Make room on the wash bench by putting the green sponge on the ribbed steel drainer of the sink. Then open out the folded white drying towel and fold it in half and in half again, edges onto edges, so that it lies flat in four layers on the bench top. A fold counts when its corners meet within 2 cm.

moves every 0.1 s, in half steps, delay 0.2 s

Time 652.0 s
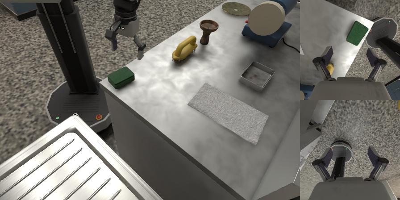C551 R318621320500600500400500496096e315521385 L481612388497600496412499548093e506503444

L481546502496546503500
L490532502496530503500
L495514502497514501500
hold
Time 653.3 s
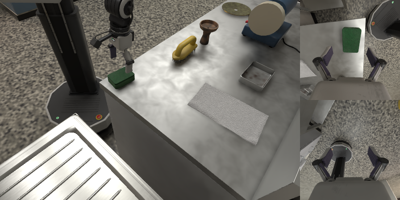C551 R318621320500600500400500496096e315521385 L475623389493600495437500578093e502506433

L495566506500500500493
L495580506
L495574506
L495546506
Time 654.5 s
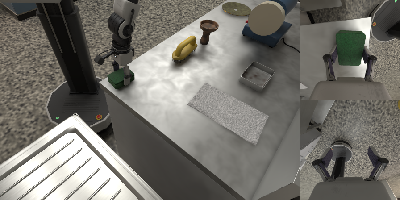C551 R318621320500600500400500496096e315521385 L474641389492600495437499578066e499516420

hold
hold
hold
hold
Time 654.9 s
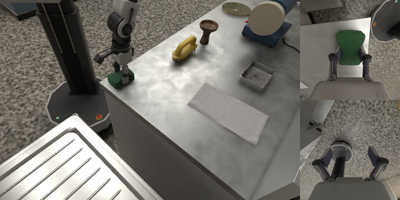C551 R318621320500600500400500496096e315521385 L474640389493600494437500578047e499515421

hold
L499464502501494498500
L497426496501490498500
L486406473500486500500
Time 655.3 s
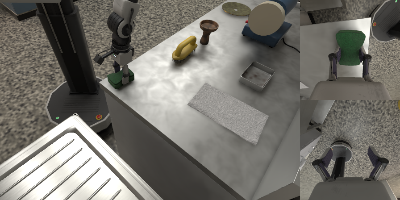C551 R318621320500600500400500496096e315521385 L474640389493600494437500578047e499515421

L473408447500484500500
L459434415502482501500
L449466395502482501500
L445488384500482500500
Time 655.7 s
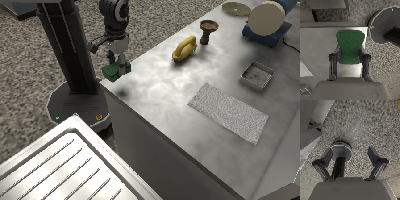C551 R318621320500600500400500496096e315521385 L470621379494600494427500569047e486500421

L445496380497482501500
L445498384496482503500
L445496386496482503500
L443498385496484503500
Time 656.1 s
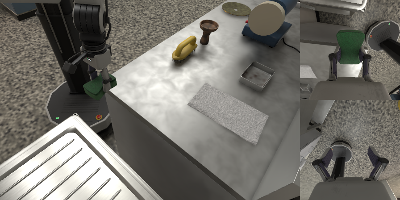C551 R318621319500600500400500496096e315521385 L460619356496600494420500560047e466500408

L444498383497482501500
L443500381497482501500
L445506381496482503500
L449530390496482503500
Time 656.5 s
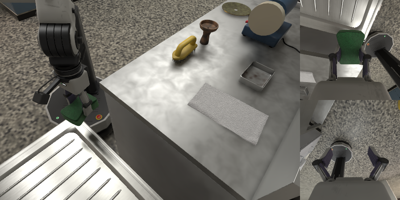C551 R318621320500600500400500496096e315520385 L449619332497600494413500549047e448510396

L456556407497482501500
L470576439496484500500
L483576467496488500500
L492550489496492500500
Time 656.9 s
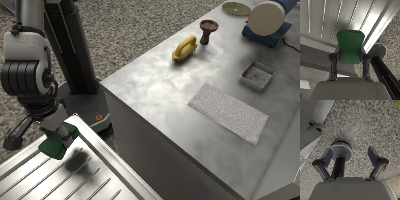C551 R318621319500600500400500496096e315520385 L438629309497600493407500536047e438539384

L496518500
L498500504497500501500
hold
hold
